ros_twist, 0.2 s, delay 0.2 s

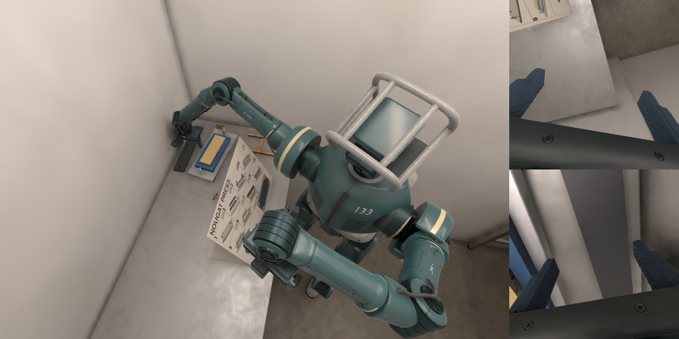R 140 -749 43, -14 -11 -98, 50 -87 3, 88. L 415 -28 455, 0 0 -100, 0 100 0, 110. Base. Camera 549 47 1073, -41 -37 -83, -67 74 0

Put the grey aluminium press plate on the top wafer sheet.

right_twist: {linear: {x: 0.004, y: -0.005, z: -0.011}, angular: {x: 0.00, y: 0.00, z: 0.00}}
right_gripper: {position: 0.088}
left_twist: {linear: {x: 0.000, y: 0.000, z: 0.000}, angular: {x: 0.00, y: 0.00, z: 0.00}}
left_gripper: {position: 0.110}
cmd_vel: {linear: {x: 0.000, y: 0.000}, angular: {z: 0.00}}
